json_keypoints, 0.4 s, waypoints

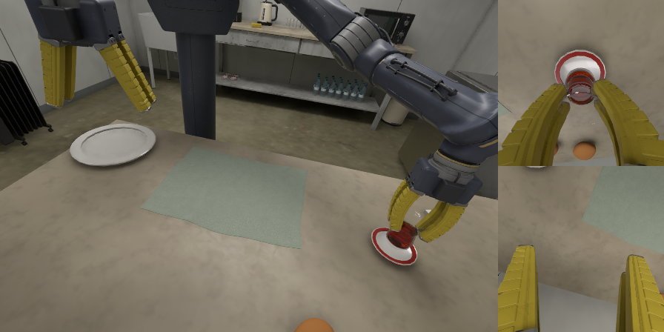R 592 -170 271, 0 0 -100, 17 99 0, 110. L 787 415 75, 11 -8 -99, 57 82 0, 37. Camera 1002 -21 453, -76 22 -62, 21 97 9
{"right": {"points": [591.6, -170.0, 391.4, 580.4, -234.1, 271.4, 602.8, -105.9, 271.4]}, "left": {"points": [773.6, 424.9, 194.3, 803.4, 438.7, 75.4, 771.0, 392.2, 75.4]}}

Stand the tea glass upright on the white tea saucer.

{"left": {"points": [773.0, 424.1, 181.8, 801.2, 435.6, 62.9, 772.0, 393.8, 62.9]}}
